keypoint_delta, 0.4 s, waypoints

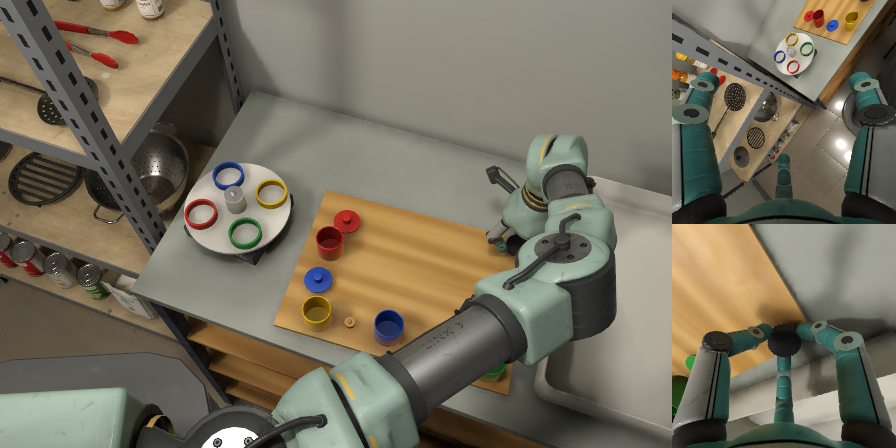R 295 906 498, 0 100 0, 99 0 15, 32, tips 0 -23 146, 21 12 146, -20 12 146. L -461 521 381, 48 73 48, 64 8 -76, 142, tips 0 82 147, 71 -41 147, -71 -41 147. Base. Camera 1784, -2 86 52, 100 3 0

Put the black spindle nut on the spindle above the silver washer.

R444447510515500496483500502t500514494i482489491m518490492 L500500500500500500500500500 B500500500
